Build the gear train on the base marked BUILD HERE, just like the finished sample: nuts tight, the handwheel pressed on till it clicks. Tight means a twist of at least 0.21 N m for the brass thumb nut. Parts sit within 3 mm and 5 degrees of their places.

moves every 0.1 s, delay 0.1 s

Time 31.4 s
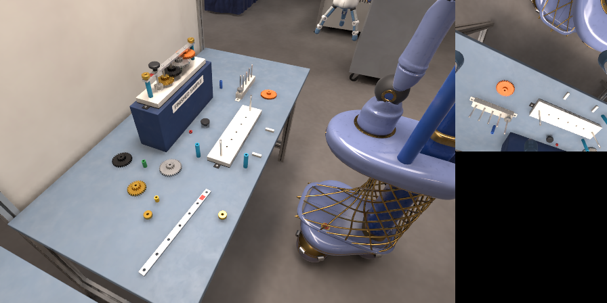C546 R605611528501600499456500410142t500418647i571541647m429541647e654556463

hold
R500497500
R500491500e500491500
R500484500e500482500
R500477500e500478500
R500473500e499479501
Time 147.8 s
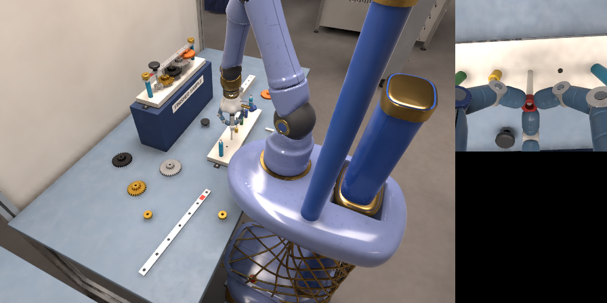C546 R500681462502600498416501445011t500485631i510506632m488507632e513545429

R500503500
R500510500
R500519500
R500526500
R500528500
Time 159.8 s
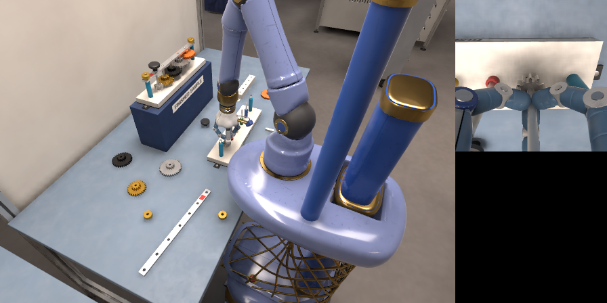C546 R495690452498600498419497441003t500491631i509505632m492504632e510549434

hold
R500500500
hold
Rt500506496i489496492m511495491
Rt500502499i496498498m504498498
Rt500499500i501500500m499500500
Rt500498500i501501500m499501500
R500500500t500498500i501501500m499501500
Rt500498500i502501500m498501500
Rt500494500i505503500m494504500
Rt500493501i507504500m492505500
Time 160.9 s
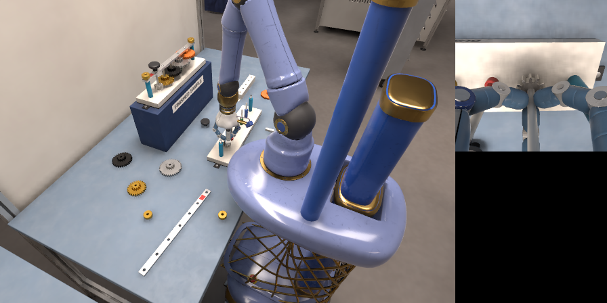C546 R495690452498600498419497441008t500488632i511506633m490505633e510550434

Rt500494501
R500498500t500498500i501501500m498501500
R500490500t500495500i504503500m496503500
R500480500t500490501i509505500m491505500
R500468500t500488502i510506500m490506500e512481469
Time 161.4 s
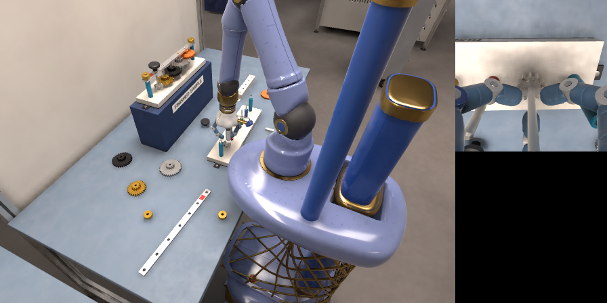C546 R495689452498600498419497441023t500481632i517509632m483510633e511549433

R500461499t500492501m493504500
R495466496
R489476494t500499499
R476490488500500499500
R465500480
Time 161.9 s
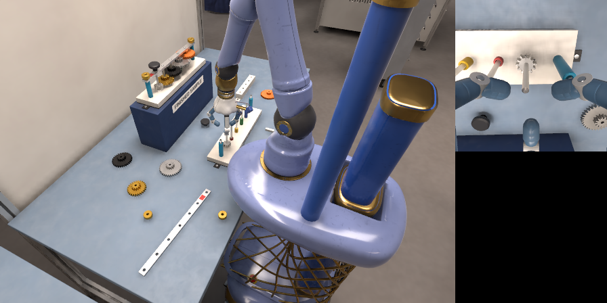C546 R493672451497600498419497441046t500469633i527515633m473515633e518540417

R458508475
R455512474
R454514473500500500500
R454514473
R454515473
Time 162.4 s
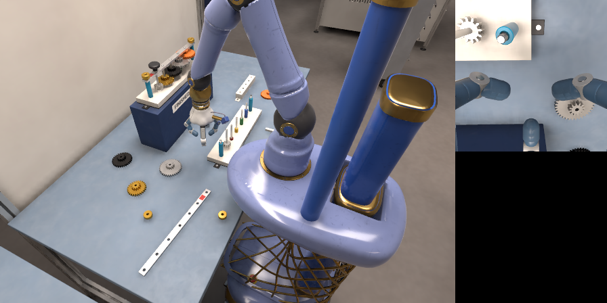C546 R471676438499600498419498441046t500469633i527515633m473515633e505544413

R454515473
R454514473500499500500
R454514473
R454515473e470522480
R454515473501500501500e472523479
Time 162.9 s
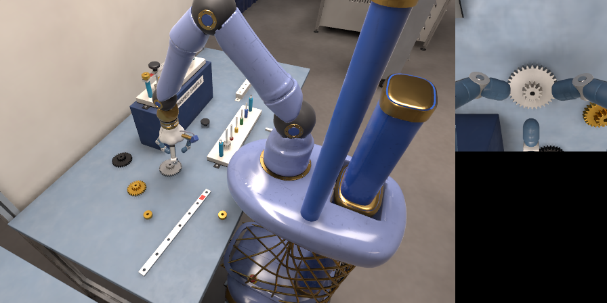C546 R446684423500600499420500440046t500469633i527515633m473515633e488554406

R455515473e474525482
R456515474e476526484
R457514475e478527484
R461512477
R470509483500500501500
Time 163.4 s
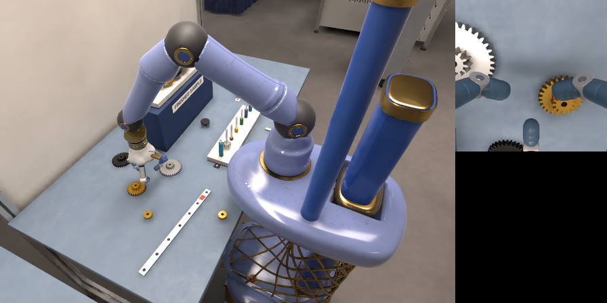C546 R422692408501600500420500440046t500469633i527515633m473515633e473568395

R480507489
R490503495
hold
hold
hold
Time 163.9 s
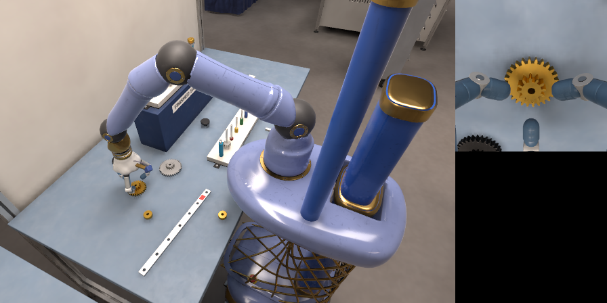C546 R413695402500600500420500440046t500469633i527515633m473515633e469575392

R499509501
R499516501
R499517501
R500513500
R500507500
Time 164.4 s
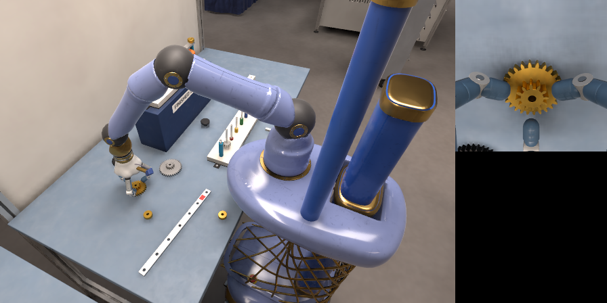C546 R412701402500600500420500440046t500469633i527515633m473515633e466579393

hold
hold
hold
R500500499t500503500i496498500m504497500
hold
Rt500503500i496498500m505497500
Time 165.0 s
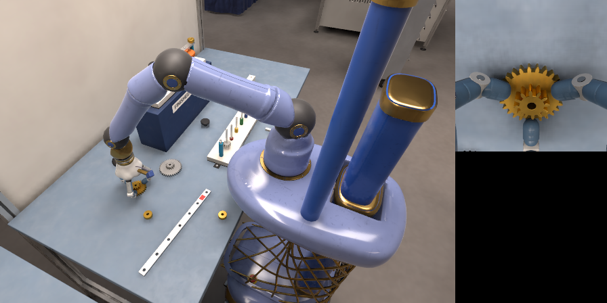C546 R412702402500600500420500440042t500470633i525515633m475514633e466580393

Rt500506500i496497500m505498500
Ri496497500m505498500
Rt500504500i496498500m505497500
Rt500499499i499500499m501499499
Rt500502498i495497497m505497497
Rt500506496i490494494m510495493
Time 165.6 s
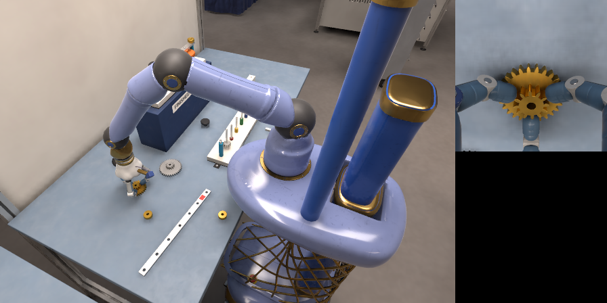C546 R412702402500600500420500440032t500475633i521512633m480511633e466580392

Rt500506497i491495495m509495494
Rm508496495
Rm507496496
hold
R501498500i492495495
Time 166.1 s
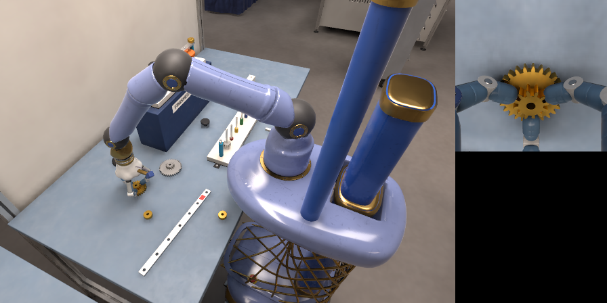C546 R412703402500600500420500440029t500476632i520511632m482510632e466580393

R501491500
R502483501m508495495
R509473506t500506497i490495494m509494494
R518466513500499500500t500507496i489494493m510494493
R529468520500498499500
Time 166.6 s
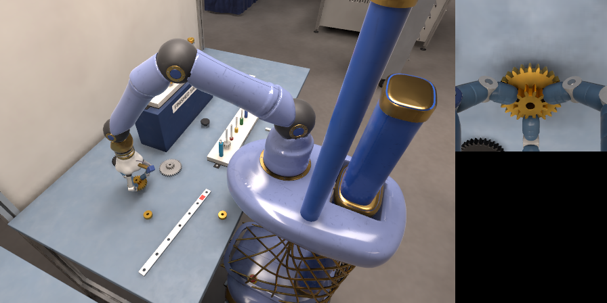C546 R415694404500600500420499440028t500477632i519510632m482510632e469575393

R537475525500498499500
R541481528500498499500
R543485530500498499500
R544487530500498499500
R544487529500498499500
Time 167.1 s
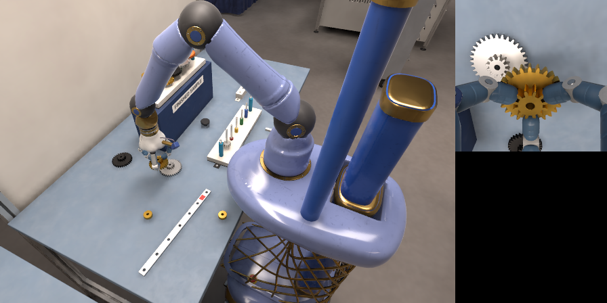C546 R435683418500600500422500437028t500477632i519510632m482510632e482558401

R544487528500498499500e525481513
R544487529500498499500e525483512
R543487530500498500500e526484513
R543487530500498499500e527486513
R543487530500498499500e527488512
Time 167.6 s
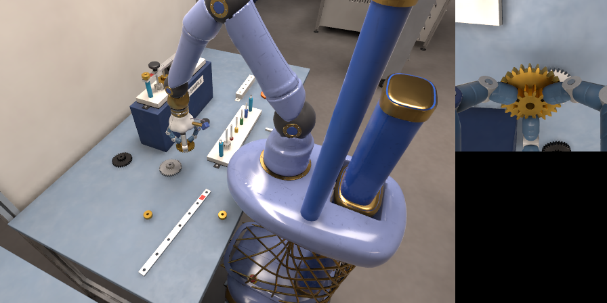C546 R459677434500600499425499434028t500477632i519510632m482510632e497548410

R543488530
R543488530500498499500
R542487529
R542488529501498499500
R542490530501498500500
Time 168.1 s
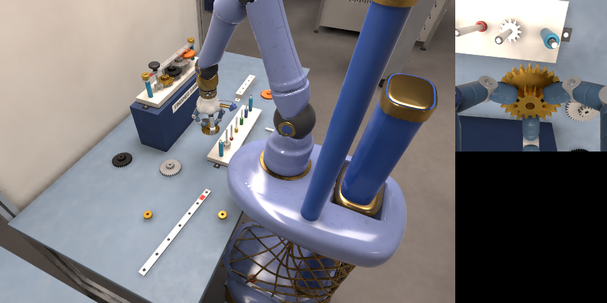C546 R482670451500600499427499432028t500477632i519510632m482510632e512541416

R539493528500498500500
R535498524
R523505516
R512509508
R504507503
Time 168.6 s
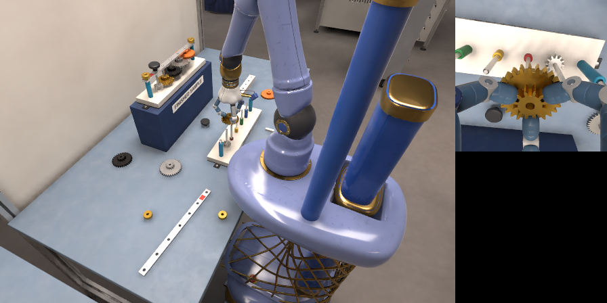C546 R499670463499600499429499430028t500477632i519510632m482510632e520540421

R501502501
hold
hold
R500503499501505499500m510493494
R501508499501510499500
R501510499501510500500
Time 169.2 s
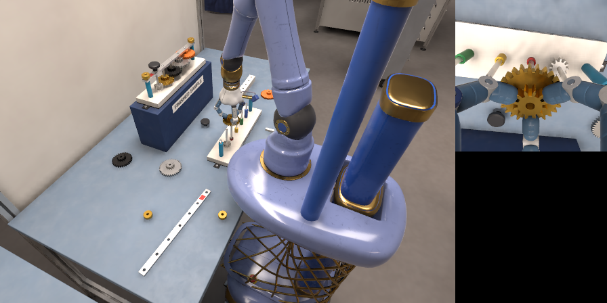C546 R499672463500600500427500432028t500477632i519510632m482510632e518541423

R501509500501507500500
R501507500
R501506500500501500500
R500503500
R500500500
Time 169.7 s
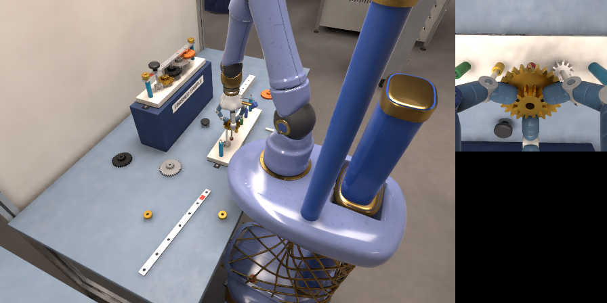C546 R500677463501600501420501440028t500477632i519510632m482510632e515543426

hold
hold
R500507500500501500500
R500516500500502500500
R500524500500502500500
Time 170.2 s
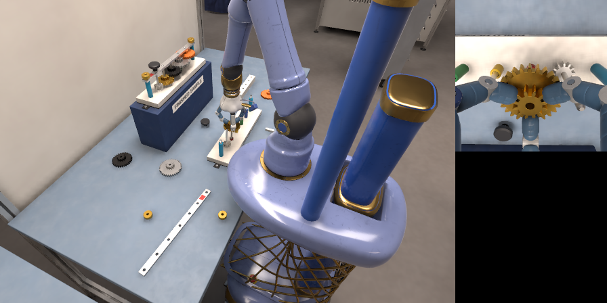C546 R500680463501600501419501442028t500477632i519510632m482510632e514544427

R500526499500502500500
R500522499500502500500
R500516500
R500511500
R501508500
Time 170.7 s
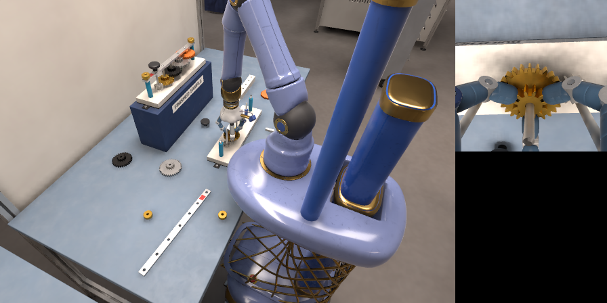C546 R500692463501600500417501444028t500477632i519510632m482510632e509552437

R501504500
hold
hold
R500499500t500504498i494497497m505496497
Rt500500499i499500500m501500500
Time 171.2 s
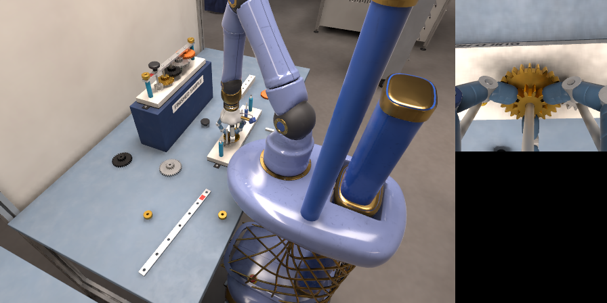C546 R500694463501600501417501444028t500477632i519510632m482510632e508554439

Rt500499500i501500500m499500500
Rt500498500i502501500m498501500
Rt500498500i502501500m498501500
Rt500497500i502502500m498502500
Rt500494500i506504500m494504500
Rm494504500
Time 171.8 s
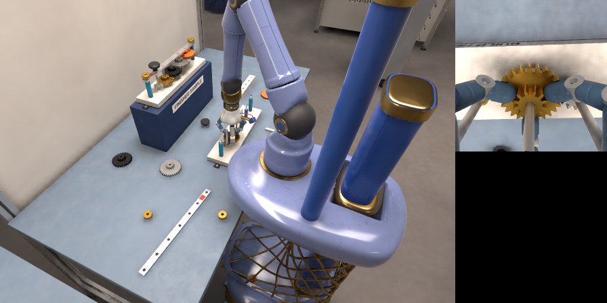C546 R500694463501600501417501444033t500474632i521511632m479511632e508553439

R500499500i504503500
R500491500
R500480500t500500501
R500467500
R499457500e514475462
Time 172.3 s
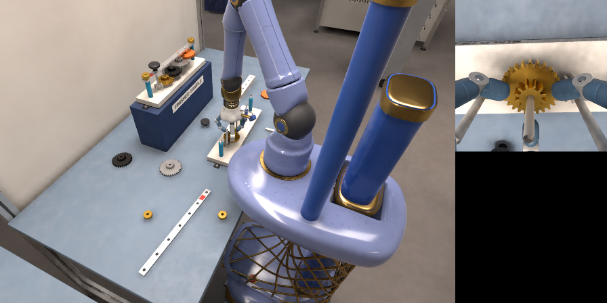C546 R500689463501600501417501444046t500469632i527515632m473515633e510551436

R495457497
R489463493
R477476485
R464490475
R457501469
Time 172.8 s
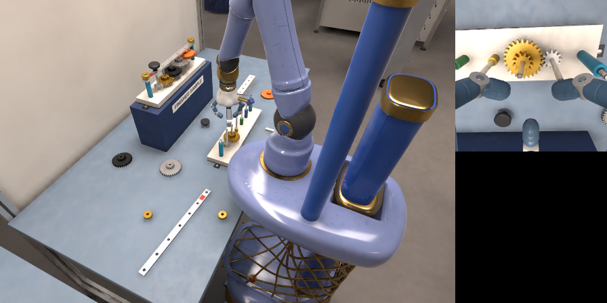C546 R495670459501600501417501444046t500469633i527515632m473515633e517540418

R456508468500499500500
R457512468
R456513468499499501500
R456513468
R455513468
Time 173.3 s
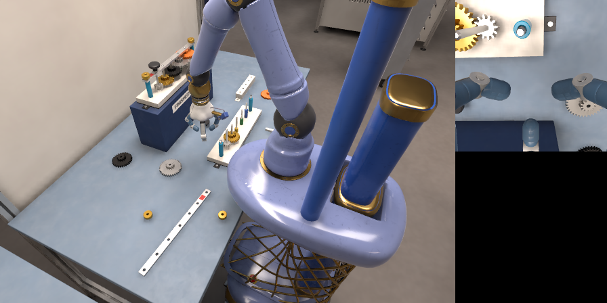C546 R472674442501600501418502443046t500469633i527515632m473515633e505544412

R453512471
R451512475e469518486
R450513482499499501500
R449514488
R447514497
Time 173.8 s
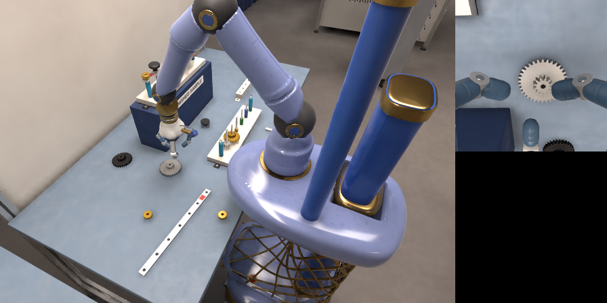C546 R446681427502600500418501442046t500469633i527515632m473515633e488553405

R446513504
R446513511
R447513515500499502500
R448513517
R449513517
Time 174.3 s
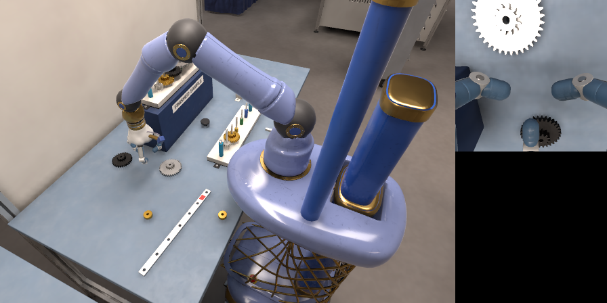C546 R414689430501600500419501442046t500469633i527515632m473515633e469575408

R450513518
R452512517500499501500
R464510514
R476507510
R488503506500500502500
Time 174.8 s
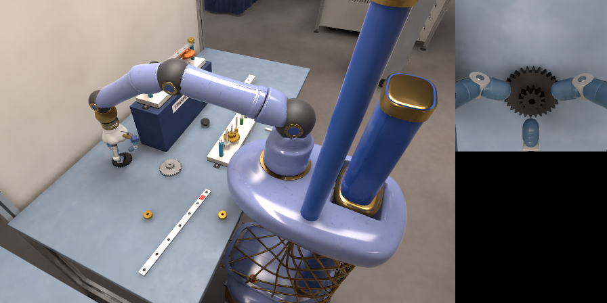C546 R391695437502600500419501441046t500469633i527515632m473515633e460601413

hold
hold
hold
R500500501
hold
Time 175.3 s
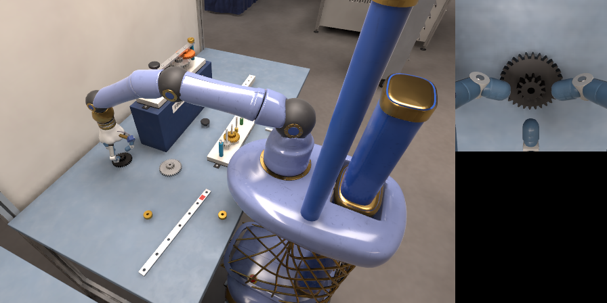C546 R389695438501600499419500441046t500469633i527515632m473515633e460602414

R500504501
R500511500
R500516500
R500515500
R500511500
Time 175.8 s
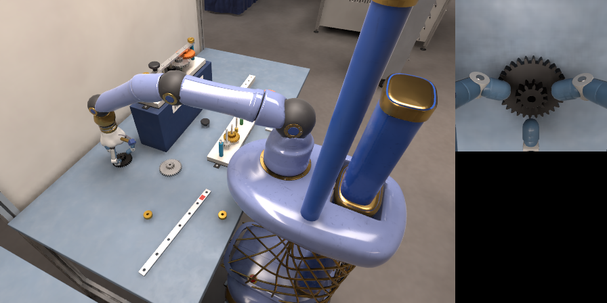C546 R389701438501600499419500441046t500469633i527515632m473515633e460605414

hold
hold
hold
Rt500503500i496498500m504498500
hold
Rt500504500i496498500m504498500
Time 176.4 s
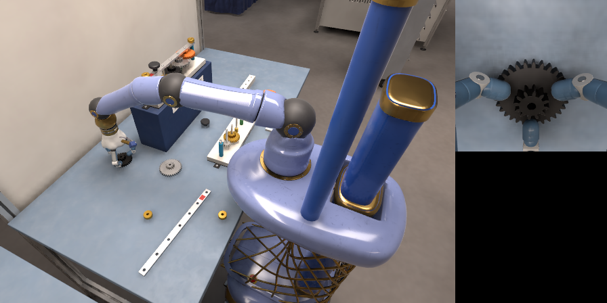C546 R389702438500600500419500441044t500470633i526515632m474515633e460608414

Rt500506500i496498500m504498500
Ri496498500m504498500
Rt500504500i496498500m504498500
Rt500500499i500500501m504498500
Ri498499499m502499499
